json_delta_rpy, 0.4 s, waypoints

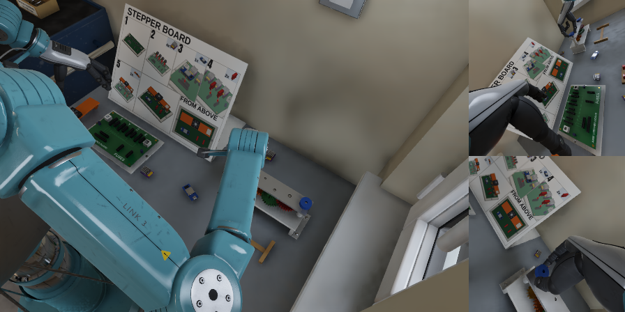R 334 -465 128, 0 0 -100, 100 4 0, 13, tips 15 27 124, 15 66 125, 7 45 63. L 367 -15 180, 0 0 -100, -59 80 0, 96, tips 15 12 123, 21 -106 124, 4 -106 125. Base. Camera -119 -539 786, 57 12 -81, 31 -95 7

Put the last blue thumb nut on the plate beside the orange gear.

{"right": {"position": {"x": 0.0, "y": 0.0, "z": -2.0}, "rotation": {"roll": -0.1, "pitch": 0.0, "yaw": -0.2}, "grip": 0.00, "thumb": {"thumb_x": 1.0, "thumb_y": 9.5, "thumb_z": -2.2}, "index": {"index_x": 1.5, "index_y": -9.4, "index_z": -2.1}, "middle": {"middle_x": 0.0, "middle_y": 0.0, "middle_z": -0.1}}, "left": {"position": {"x": -0.1, "y": 0.0, "z": 0.6}}, "base": {"forward": -0.2, "left": 0.2, "turn_left": 0.0}}
